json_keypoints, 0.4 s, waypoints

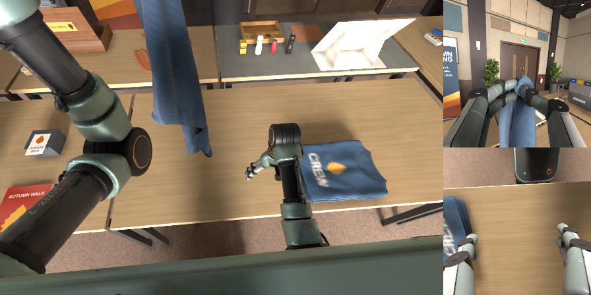R 437 -204 968, 0 0 -100, 0 100 0, 126, tips 0 -75 146, 12 74 147, -12 74 147. L 578 94 1660, 87 -47 13, -48 -88 -1, 0, tips 0 9 144, 12 -8 145, -12 -7 145. Base. Head -5 58. Camera 123 -6 1663, 53 -5 -84, -9 -100 0
{"right": {"points": [437.0, -204.1, 1088.0, 436.8, -277.2, 968.0, 436.8, -131.1, 968.0], "thumb": [0.0, -74.9, 145.6], "index": [11.5, 73.6, 146.7], "middle": [-11.5, 73.6, 146.7]}, "left": {"points": [473.1, 151.2, 1644.2, 572.8, 85.7, 1660.2, 582.3, 103.3, 1660.3], "thumb": [0.0, 9.2, 144.0], "index": [11.5, -7.6, 145.2], "middle": [-11.5, -6.6, 144.5]}, "base": [0.0, 0.0, 0.000], "head": [-0.086, 1.004]}

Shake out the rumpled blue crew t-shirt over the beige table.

{"right": {"points": [436.9, -204.1, 1088.0, 436.7, -277.1, 968.0, 436.7, -131.0, 968.0]}, "left": {"points": [473.1, 151.2, 1644.3, 572.8, 85.6, 1660.5, 582.3, 103.2, 1660.6], "thumb": [0.0, -13.6, 130.9], "index": [11.5, 9.5, 137.2], "middle": [-11.5, 9.8, 136.7]}, "base": [0.0, 0.7, 0.000]}
